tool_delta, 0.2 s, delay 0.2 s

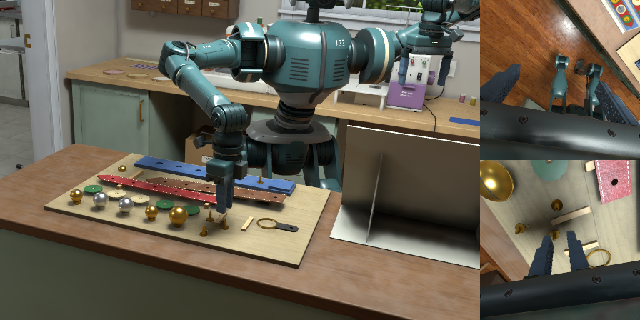R -2 516 1069, 1 100 0, 44 -1 90, 22. L 512 259 1380, 0 100 0, -97 0 -23, 110. Base. Camera 581, 2 35 94, 100 -6 0

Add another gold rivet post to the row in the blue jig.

R494489512501501501500 L500500500 B500500500
